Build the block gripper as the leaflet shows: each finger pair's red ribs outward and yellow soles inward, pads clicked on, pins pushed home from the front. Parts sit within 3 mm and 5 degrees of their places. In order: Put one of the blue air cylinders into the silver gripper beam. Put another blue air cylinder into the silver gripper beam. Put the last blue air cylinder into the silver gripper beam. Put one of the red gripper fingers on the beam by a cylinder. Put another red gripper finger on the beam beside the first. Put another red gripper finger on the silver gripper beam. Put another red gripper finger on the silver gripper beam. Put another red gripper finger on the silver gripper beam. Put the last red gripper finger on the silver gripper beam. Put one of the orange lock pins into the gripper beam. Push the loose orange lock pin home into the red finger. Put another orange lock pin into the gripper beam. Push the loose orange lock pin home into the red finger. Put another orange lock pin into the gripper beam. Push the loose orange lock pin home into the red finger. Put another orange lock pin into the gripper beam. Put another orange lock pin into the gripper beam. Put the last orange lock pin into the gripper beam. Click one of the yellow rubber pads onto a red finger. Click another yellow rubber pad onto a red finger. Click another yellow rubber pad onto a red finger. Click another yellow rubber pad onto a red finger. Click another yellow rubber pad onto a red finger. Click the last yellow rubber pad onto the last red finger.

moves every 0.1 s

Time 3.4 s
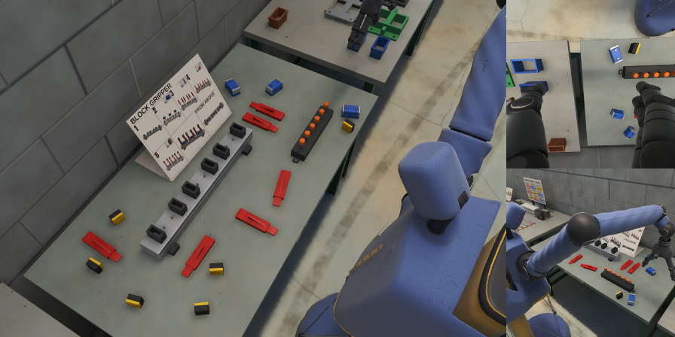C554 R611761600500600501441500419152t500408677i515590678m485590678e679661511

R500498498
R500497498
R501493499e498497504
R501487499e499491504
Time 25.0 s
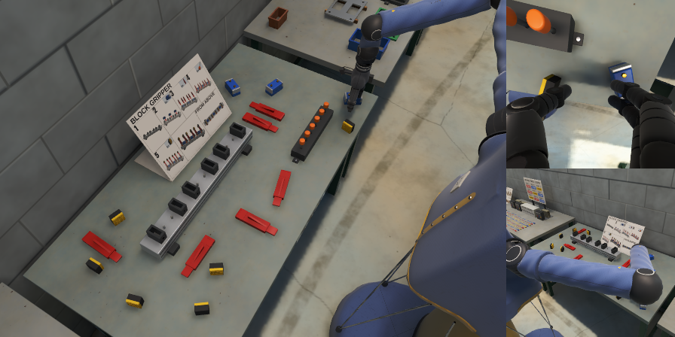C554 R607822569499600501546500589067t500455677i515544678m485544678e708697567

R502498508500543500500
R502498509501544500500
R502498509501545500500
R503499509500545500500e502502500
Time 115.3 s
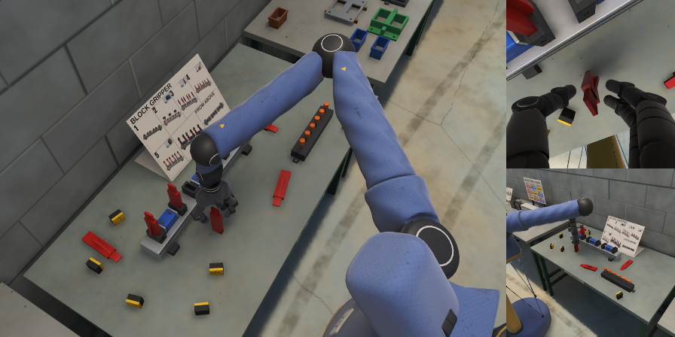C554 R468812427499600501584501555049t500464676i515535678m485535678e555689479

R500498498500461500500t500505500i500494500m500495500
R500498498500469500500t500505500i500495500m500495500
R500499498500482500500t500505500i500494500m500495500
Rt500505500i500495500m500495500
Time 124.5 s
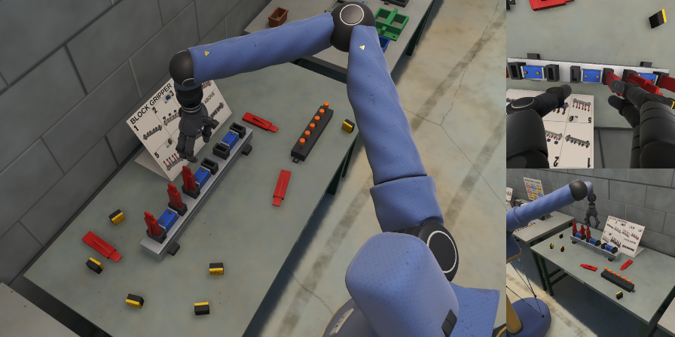C554 R457774472500600497450498413067t500455677i515544678m485544678e563662473

R534499545e529508508
R533498544e527506506
R533498544502501499500
R533499544
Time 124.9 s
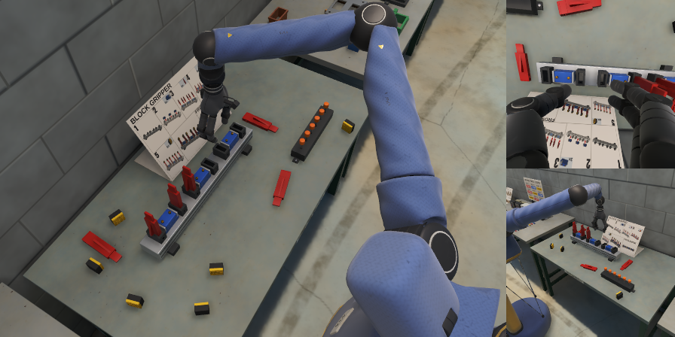C554 R472774493500600498450498414067t500454677i515544678m485544678e577664476

R534504544
R533512544501500500500
R533524545502500500500
R533533545
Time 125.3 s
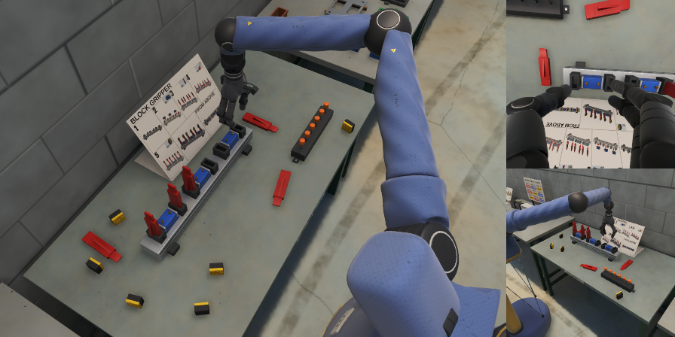C554 R487780513500600498450499414067t500454677i515544678m485544678e587671479

R533538545
R533539544e509521505
R534539544e506519504
R533538544502501500500e503521504
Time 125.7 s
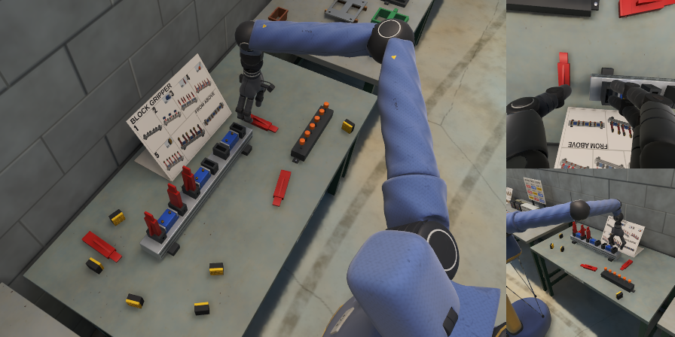C554 R502798534501600499450499414067t500454677i515544678m485544678e592680481

R531539540e499522504
R526539535502500501500e497523504
R516538523e495530505
R507536510e496535505
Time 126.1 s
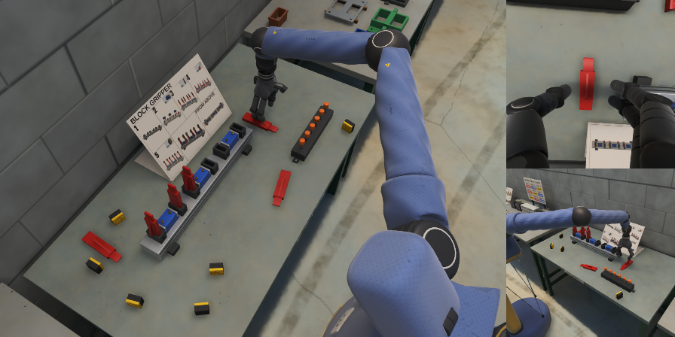C554 R514816549501600499449500414067t500454677i515544678m485544678e592690483

R502528502502500500500e497528503
R501517499e498521502
R500506498e498513501
Re496508501
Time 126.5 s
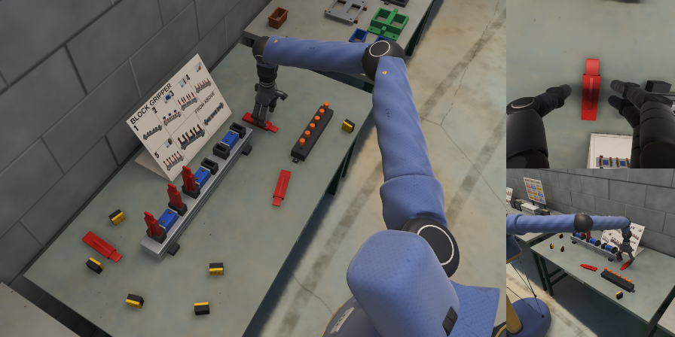C554 R515825550501600500449501414067t500454677i515544678m485544678e593699484

R499498498
hold
hold
hold
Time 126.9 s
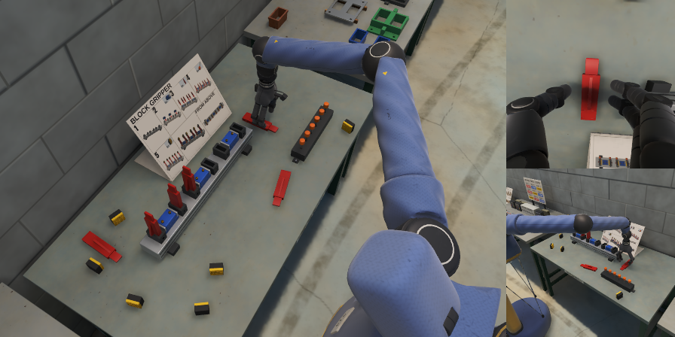C554 R514825550501600501449501414067t500454677i515544678m485544678e593699484

hold
R501505498t500504500i500496500m500496500
R501513499t500505500i500495500m500495500e492515501
R500519499t500505500i500495500m500495500e491521501
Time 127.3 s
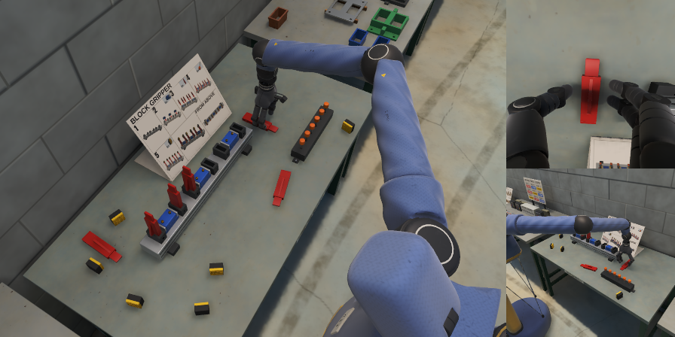C554 R514830550501600501449501414060t500458677i515540678m485540678e592702484

R501522499t500505500i500495500m500495500e491517501
R501517499t500505500i500495500m500495500
R500510498t500505500i500495500m500495500
R500504498t500505500i500495500m500495500
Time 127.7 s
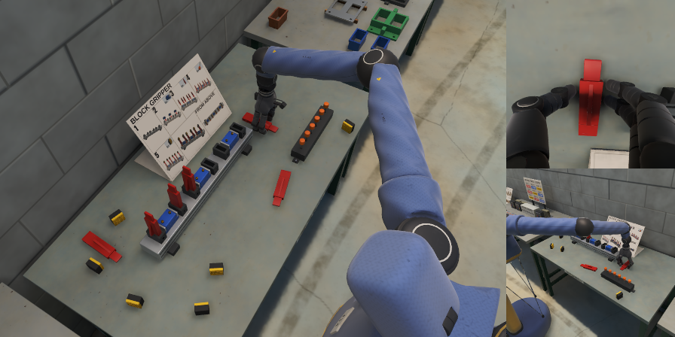C554 R514837550501600500449501414049t500464677i515535678m485535678e591706484

Rt500505500i500495500m500496500
Rt500505500i500495500m500495500
Rt500505500i500495500
Rt500505500i500495500m500496500
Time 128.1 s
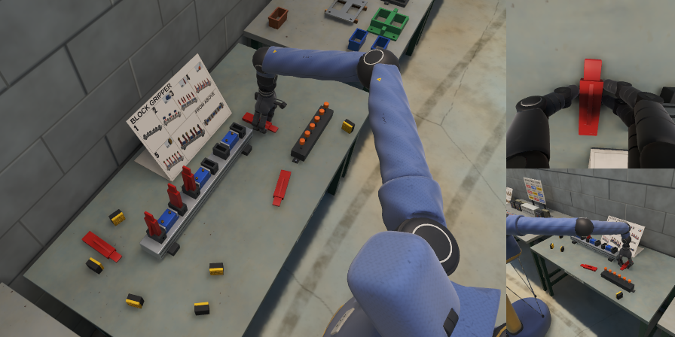C554 R514837550500600501449501414039t500469677i515530678m485531678e591706484

Rt500505500i500500501m500496500
Rt500501500m500496500
Rt500506498i500496499
R501499498t500516494i500487496m500489497
R501492499t500527489i500479493m500481494
R500483498500500500500t500529488i500477492m500478493
